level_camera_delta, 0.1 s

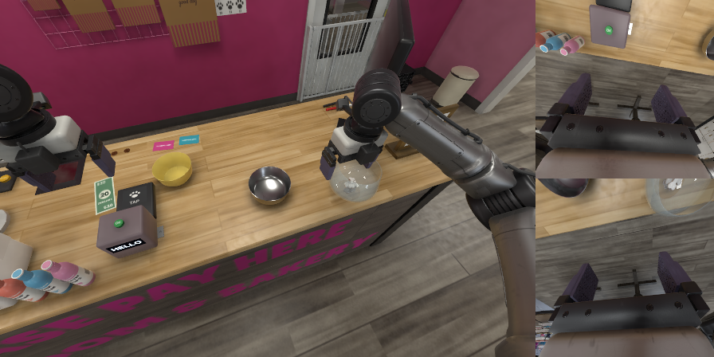R 182 386 325, 0 100 0, 95 0 32, 94. L -354 319 250, 0 100 0, 95 0 32, 94. Camera 676, 0 80 60, 100 0 0

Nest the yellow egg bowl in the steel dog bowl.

R492500502500498500500 L493500494500498500500
